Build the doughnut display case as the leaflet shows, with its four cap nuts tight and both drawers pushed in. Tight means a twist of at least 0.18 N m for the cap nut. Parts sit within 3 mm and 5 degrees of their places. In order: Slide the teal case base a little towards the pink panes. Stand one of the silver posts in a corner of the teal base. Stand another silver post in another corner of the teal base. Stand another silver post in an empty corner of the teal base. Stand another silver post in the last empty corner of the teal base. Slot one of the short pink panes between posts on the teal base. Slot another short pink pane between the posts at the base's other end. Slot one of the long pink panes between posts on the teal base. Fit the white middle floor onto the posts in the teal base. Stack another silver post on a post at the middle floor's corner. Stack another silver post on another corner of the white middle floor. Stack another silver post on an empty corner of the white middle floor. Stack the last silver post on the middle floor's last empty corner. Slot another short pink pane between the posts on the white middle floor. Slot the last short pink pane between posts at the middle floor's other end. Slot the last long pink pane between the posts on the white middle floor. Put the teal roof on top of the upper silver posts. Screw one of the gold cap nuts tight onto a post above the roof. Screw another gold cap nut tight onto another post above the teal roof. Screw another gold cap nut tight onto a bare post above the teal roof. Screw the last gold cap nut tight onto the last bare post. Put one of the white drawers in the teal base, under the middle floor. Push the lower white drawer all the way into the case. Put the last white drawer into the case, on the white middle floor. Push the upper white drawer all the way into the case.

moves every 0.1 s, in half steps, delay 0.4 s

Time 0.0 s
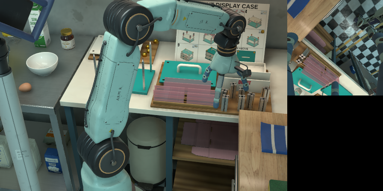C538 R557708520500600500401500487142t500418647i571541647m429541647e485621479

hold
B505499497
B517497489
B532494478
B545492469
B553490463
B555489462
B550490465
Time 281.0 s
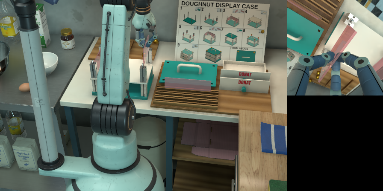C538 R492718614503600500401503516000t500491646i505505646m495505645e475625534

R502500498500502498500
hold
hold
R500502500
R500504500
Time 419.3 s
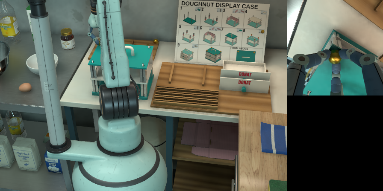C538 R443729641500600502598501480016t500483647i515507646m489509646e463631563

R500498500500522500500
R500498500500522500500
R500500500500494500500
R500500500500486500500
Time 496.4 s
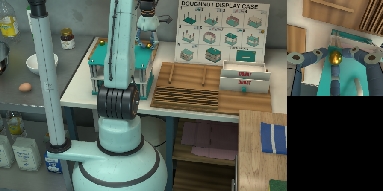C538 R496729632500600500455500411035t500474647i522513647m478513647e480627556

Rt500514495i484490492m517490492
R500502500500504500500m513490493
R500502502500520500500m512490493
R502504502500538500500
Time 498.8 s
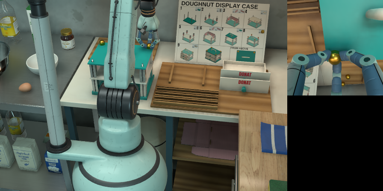C538 R496730632500600500441500581013t500484646i512508645m491510645e480628556

hold
hold
hold
hold
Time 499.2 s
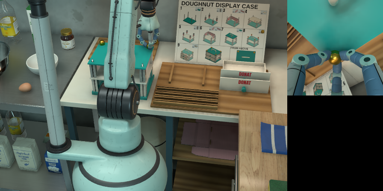C538 R497730632500600500487500599013t500485646i512509645m491510645e480628556

hold
Ri487490492
hold
hold
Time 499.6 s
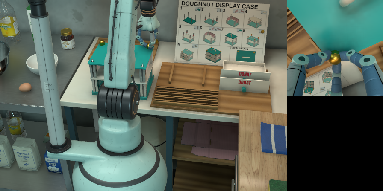C538 R497729632500600500469500595012t500485646i511509645m491509645e480628556

Rt500501500i501497500m499497500
R500498500500502500500t500505498i495494497m505493497
R500498500500516500500t500511495i488490493m512490493
R500500500500536500500t500512494i486491491m514490491
R500500500500558500500
R500498500500574500500
R500498500500582500500
R500498500500582500500
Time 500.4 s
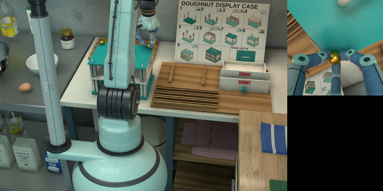C538 R497729632500600500478500598013t500484646i512508645m490509646e480627556

R500498500500582500500
R500498500500584500500i485493492
R498498500500582500500
R500498500500582500500
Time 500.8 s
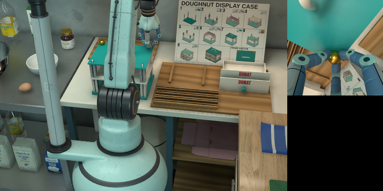C538 R497729632500600500532500595013t500484646i512508645m490509646e480628556

R500498500500582500500
R500500500500584500500
R500500500500582500500
R500500500500582500500
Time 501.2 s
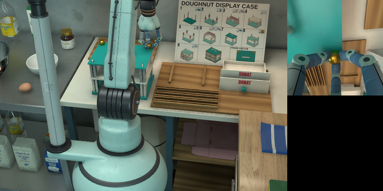C538 R497729632500600500581500559013t500484646i511508646m489508646e480627556

R500500502500582500500
R500498502500582500500i486493492m515492491
R498498502500582500500
R500498502502582500500
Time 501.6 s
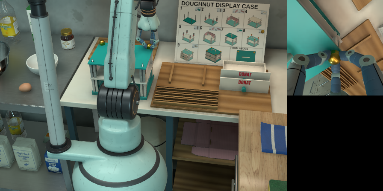C538 R497729632500600499600500500013t500484646i511508645m489508646e480628556

R500498500502582500500
R500498500500584500500
R500500502500582500500
R500500502500578500500
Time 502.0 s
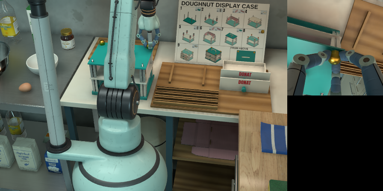C538 R497729632500600499582499443013t500485646i511509646m489509646e480627556

R500498502502566500500m516491490
R500498502502548500500
R502498502500524500500
R502498502500508500500
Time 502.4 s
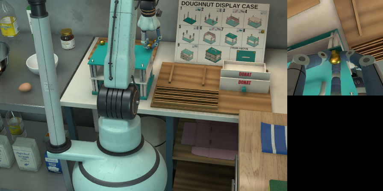C538 R496729632500600499534499406013t500485646i511509646m489509646e480628556

hold
hold
Rt500508497i488494494m512493493
R500496500500496500500t500503499i496498498m504498498
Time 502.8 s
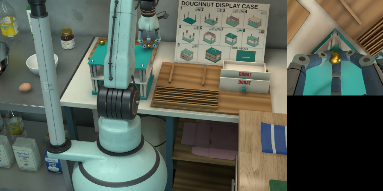C538 R496729632500600499505499400013t500485646i511509646m489510646e480627556

R500494500500478500500t500499500i501501500m499501500
R502494500502454500500t500497500i503501500m497502500
R500496500502428500500t500495500i505502500m495502500
R500498500500408500500t500488500i511504500m489505500
R500500500500398500500t500487500i512504500m489504500
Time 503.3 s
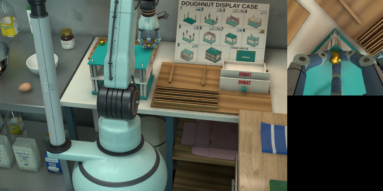C538 R496729632500600499507499400014t500485646i511510646m489510646e480627556

R500502500500398500500t500493500i508502500m493502500
R500500500500398500500t500499500i503500500m497500500
R498500500500398500500t500502500
R500500500500398500500m500499500
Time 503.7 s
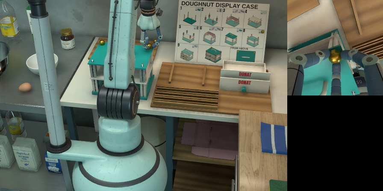C538 R496728632500600500560500420031t500475646i519513646m481514646e480627556

R500500500500396500500
R500500500500398500500
R500500500500398500500
R500500500500398500500
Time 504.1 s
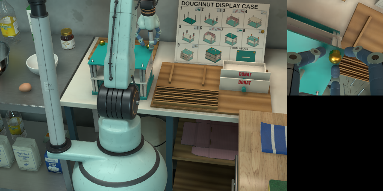C538 R496729632500600500599500484040t500472646i524514646m476514646e480627556

R500500500500398500500
R500500500500396500500
R500500500500396500500
R500500500500396500500
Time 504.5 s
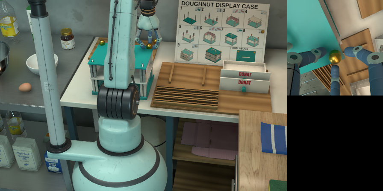C538 R496728632500600500582500557039t500472646i524514646m476514646e480627556

R500500500500398500500
R500500500500400500500
R500500500500398498500
R500500500500398498500
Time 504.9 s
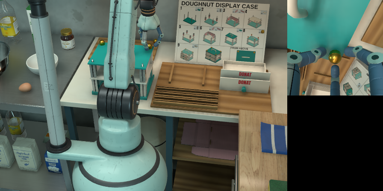C538 R496729632500600500519500598039t500472646i524514646m476514646e480627556

R498500500500398500500
R498500500500398500500
R500500500500398500500
R500500500500398500500
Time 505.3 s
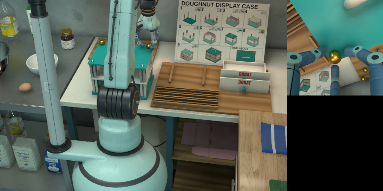C538 R496729632500600501446500584039t500472646i524514646m476514646e480627555

R500500500500398500500
R500500500500398500500
R500500500500398500500
R500500500500396500500
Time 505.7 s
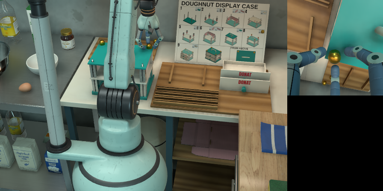C538 R496729632500600501403500523039t500472646i524514646m476514646e480627556

R500500500500402500500
R500500500500420500500
R500500500500442500500
R500500500500468500500
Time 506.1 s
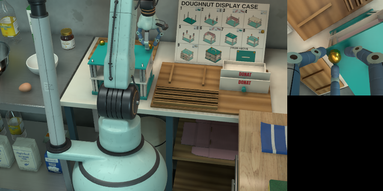C538 R496729632499600500414500449039t500472646i524514646m476514646e480627556

hold
hold
R500502498t500503500i497498500m502499500
R502504498t500503499i497498499m504498499
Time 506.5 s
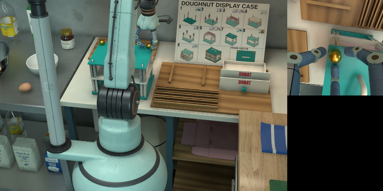C538 R496729632499600500452499412039t500472646i524514646m476514646e480627556

Rt500504500i497498500m503498500
Rt500511501i491495501m509494501
Rt500510501i491495501m509495501
Rt500502499i498499499m503498499
